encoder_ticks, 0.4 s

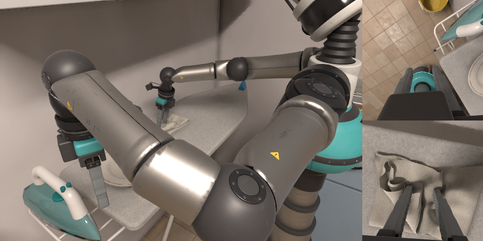R joints 77 4 -81 34 -108 72 26, 594 -52 895, 20 4 -98, 9 -100 -2, 38. L joints 106 92 -85 98 92 -111 70, 292 472 1098, 1 0 -100, 90 -45 0, 36. Torso joints 278. Camera -26 641 1435, 52 -70 -50, -81 -58 -3
2920,2092,1124,2437,823,2872,2341,38,3258,3089,1081,3158,3097,786,2844,36,278

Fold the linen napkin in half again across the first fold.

2932,2104,1125,2464,825,2889,2354,38,3258,3090,1081,3158,3097,786,2843,36,278
